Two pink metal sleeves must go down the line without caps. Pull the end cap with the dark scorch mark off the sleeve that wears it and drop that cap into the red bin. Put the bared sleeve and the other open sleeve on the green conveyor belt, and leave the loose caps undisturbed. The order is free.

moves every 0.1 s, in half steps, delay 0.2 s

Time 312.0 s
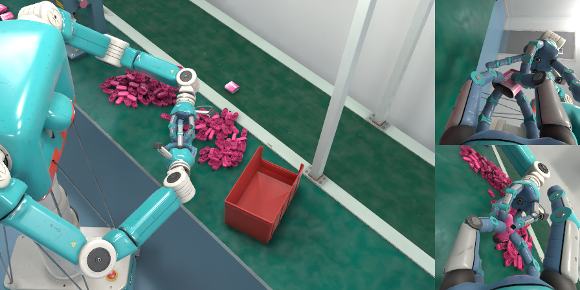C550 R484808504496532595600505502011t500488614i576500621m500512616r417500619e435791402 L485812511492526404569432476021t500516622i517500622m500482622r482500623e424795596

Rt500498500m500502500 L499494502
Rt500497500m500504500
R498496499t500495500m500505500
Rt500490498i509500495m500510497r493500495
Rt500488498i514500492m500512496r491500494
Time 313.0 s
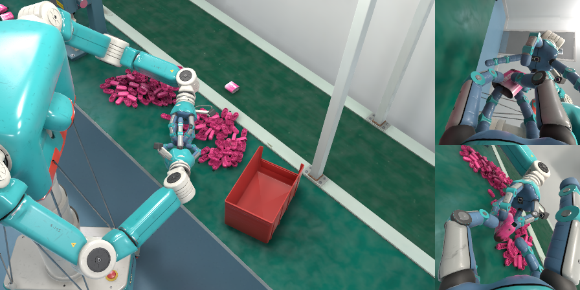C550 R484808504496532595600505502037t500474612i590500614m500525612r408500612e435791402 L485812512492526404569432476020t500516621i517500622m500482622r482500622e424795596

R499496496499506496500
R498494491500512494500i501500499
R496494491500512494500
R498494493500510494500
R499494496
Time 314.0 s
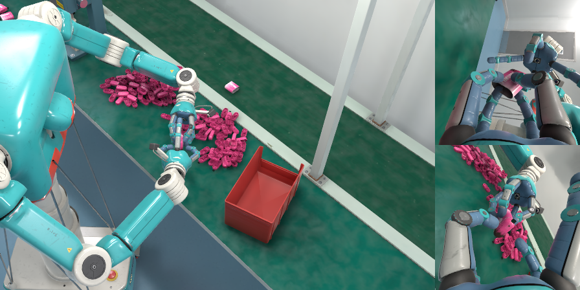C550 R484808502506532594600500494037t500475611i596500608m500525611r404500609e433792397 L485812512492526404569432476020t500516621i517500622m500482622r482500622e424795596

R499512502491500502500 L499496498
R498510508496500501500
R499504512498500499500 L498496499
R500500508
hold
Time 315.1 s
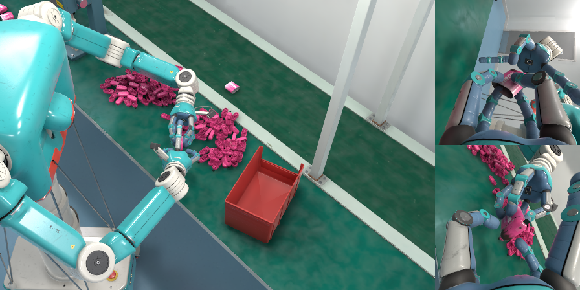C550 R484813503506541591600500494033t500477611i596500608m500523611r404500609e435790398 L485811510492526404569432476020t500516621i517500622m500482622r482500622e425795595

Rt500503500m500495500
Rt500503500m500495500
Rt500504500m500495500
Rt500504500m500495500
Rt500504500m500495500
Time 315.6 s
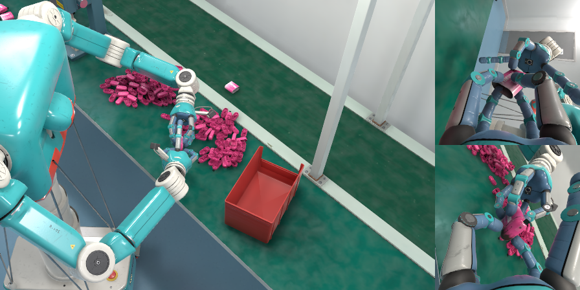C550 R484813503506541591600500494021t500482611i596500608m500516611r404500609e435790398 L485811510492526404569432476020t500516621i517500622m500482622r482500622e425795595

Rt500502500m500499500
Rt500506495i499500501m500489492r501500501
Rt500512489i497500502m500480482r503500503
Rt500517485i495500504m500474474r506500505
Ri495500504m500476476r507500505
Rt500517486i495500504m500474476r506500504
Ri495500504r505500504
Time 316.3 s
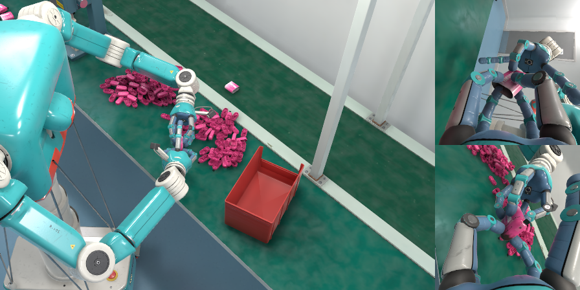C550 R484813503506541591600500494013t500486610i593500611m500512611r408500612e435790398 L485811510492526404570432476020t500516621i517500622m500482622r482500622e425795595

Ri494500504r506500504
Ri494500504
Ri494500503m500475475 Lt500474482i465499471m500537469r537499470
Ri494500503r504500502
hold
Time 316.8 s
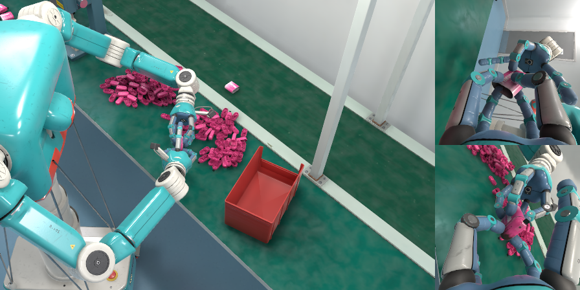C550 R484813503506541591600500494013t500486611i585500617m500512611r417500618e435790398 L485811510492526404569432476020t500516621i517500622m500482622r482500622e425795595

R498496499i497500502r504500502 L499498502
R497494495 L498500506
R498492493t500517485i498500502r504500502 L500500508
Ri497500502
Rt500517484i496500502m500474474r503500501
hold
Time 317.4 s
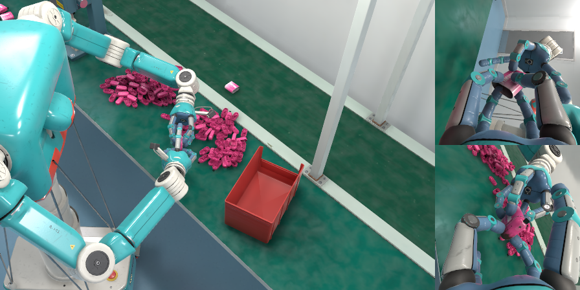C550 R483813503506541591600500494013t500486611i579500620m500512612r421500621e435790398 L485811510492525404569432476020t500516621i517500622m500482622r482500622e425795595

R500494494
hold
R500494492 L501502511
R499492489e503492488
hold
R500494492t500518485m500472472
hold
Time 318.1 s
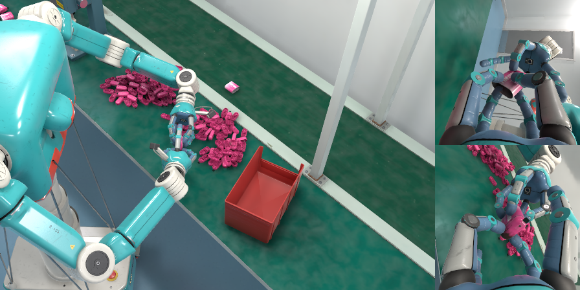C550 R483813502506541591600500494012t500487611i576500622m500512612r425500622e435789398 L485811510491525404569432476020t500516621i517500622m500482622r482500622e425795595

hold
R500494492 L501502511
R499494489
L501502511
Rt500518483
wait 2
R501492488 L502502515
hold
L502504515
Li464499471r537499470
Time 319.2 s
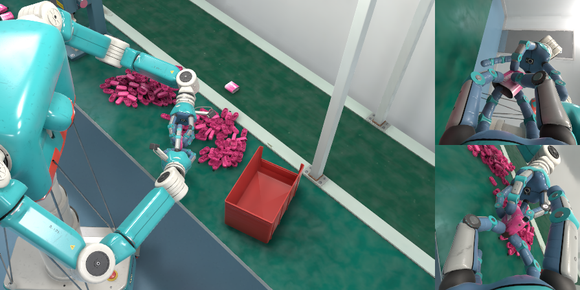C550 R483812502505541591600500494011t500487612i576500622m500511612r425500622e435789397 L485811510491524403569432476020t500516621i517500622m500482622r482500623e424795595

Li464499471r537499470
R499492487 Li464499471r537499470
Li464499470r537499470
hold
R502492486 L502504517
R500492484 L503506519
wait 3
R502490484
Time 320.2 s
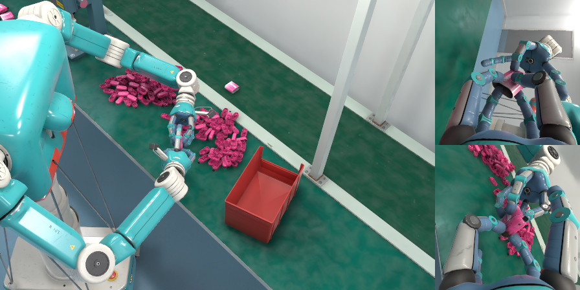C550 R483812502505541591600501494010t500487613i576500622m500511613r425500622e435789397 L484811510491524403569432476021t500516622i516500622m500482623r482500623e424796595

R501490482 L504506522
hold
hold
R503488482496502499500
R503488482492502500500 L504508522
R503488482492500500500 L504510522
R503486482492500500500
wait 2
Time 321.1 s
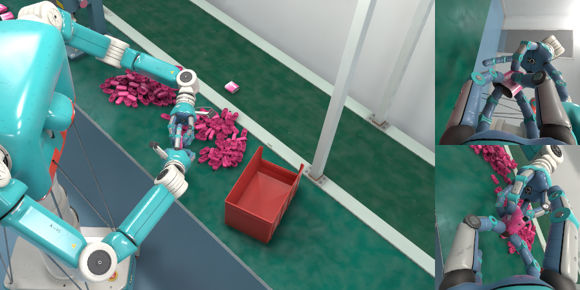C550 R483812502505545589600500494010t500487613i576500622m500511613r425500622e437787396 L485811510491524403569431477021t500516622i516500622m500482623r482500623e424796595

hold
R500488484496502501500
R502488484492502500500 L504512522
R502486484490500499500
R503486482490500499500
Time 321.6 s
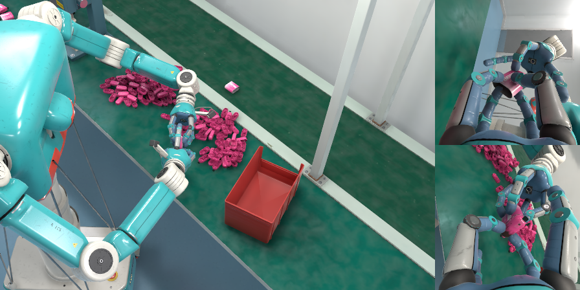C550 R483812502505548588600501494010t500487613i576500622m500511613r425500622e438786396 L484811510491523403569431477021t500516622i516500622m500482623r482500623e424796595

R501486482 L502510521
hold
hold
R502488484
hold
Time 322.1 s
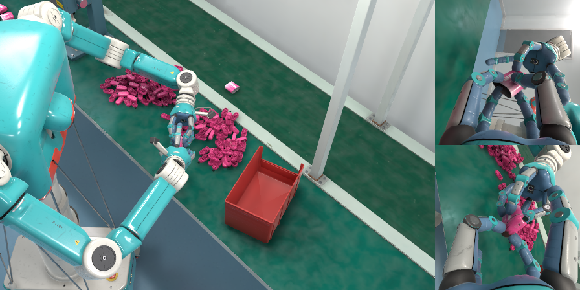C550 R483812502505552585600501494010t500487613i576500622m500511613r425500622e440783396 L484812510491523403569431477021t500516621i517500622m500482623r482500623e424796595

R502486484494502500500
R502486484490502499500 L504512522
R502486484490500499500
R502486484489500501500
hold
hold
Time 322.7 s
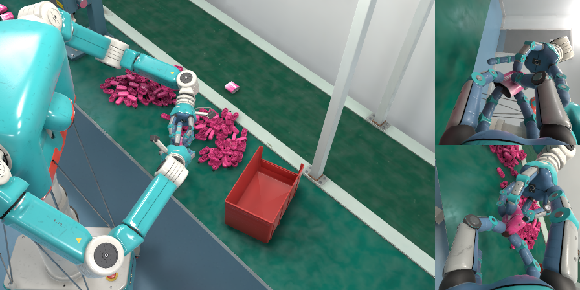C550 R483812502504557582600501494010t500487613i576500622m500511613r425500622e441781397 L484812510491523403569431477021t500516621i517500622m500482623r481500623e424796595

hold
R501490488 L504508518
R501492490502502499500 L502506515
R498492491504500499500 L501502511
R498494493504500499500 L500500506
R499496498504500499500 L501498502
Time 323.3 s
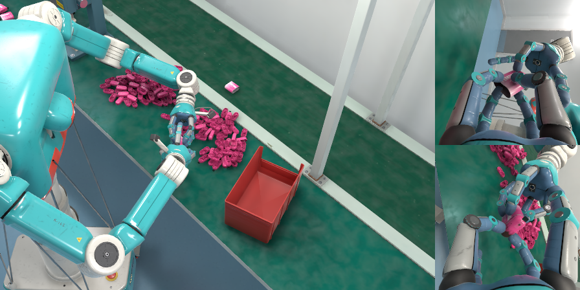C550 R483812502505556583600501494010t500487613i576500622m500511613r425500622e442781397 L484812510491523403569431477021t500516621i517500622m500482623r482500623e424796595

R498498501504500499500 L500496500
hold
hold
Lt500479487i471500479m500530479r530500479
Lt500493497i489500495m500512495r512500495
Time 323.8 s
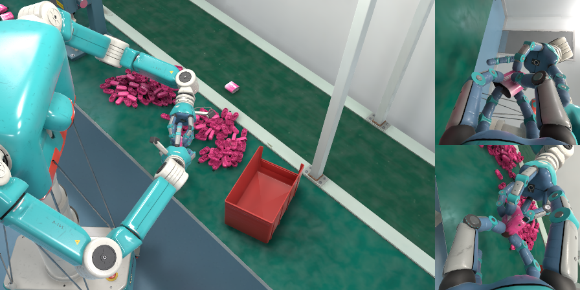C550 R483812502505553585600501494011t500487612i576500622m500511613r425500622e440783397 L484812510492525404569432476021t500516621i517500622m500482623r482500622e424796595

Lt500501500i501500500m500499500r499500500
Lt500502500i502500500m500498500r498500500
Lt500503500i503500500m500498500r497500500
Lt500504500i503500500m500497500r497500500
Lt500509501i509500500m500492500r493500500
Li510500500m500492499r493500500
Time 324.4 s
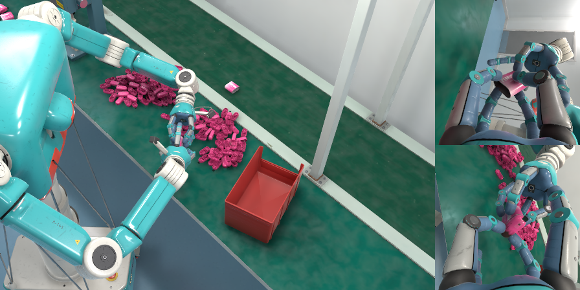C550 R483812502505553585600501494011t500487613i576500622m500511612r425500622e440783397 L485812510492526404569432476028t500520622i520500623m500479624r478500623e424796596

Li506500500r493500500
Lm500498500r498500500
L498496499502500501500
L498496499506500500500
L499496498515500498500r501500500
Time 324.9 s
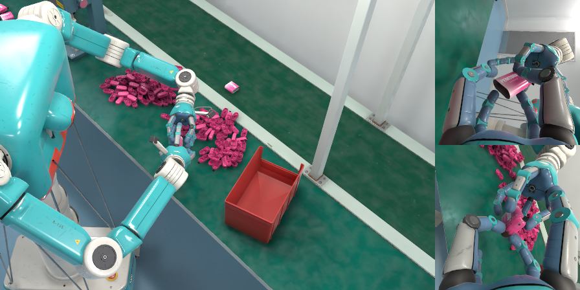C550 R483812502505553584600501494011t500487612i576500622m500511612r425500622e440783397 L485812510492526404570432476043t500528623i528500623m500471623r471500623e424795596

L497496495523500498500
L498494493528500497500
L498494493530502498500
L499494496528502497500
L499494496521500498500
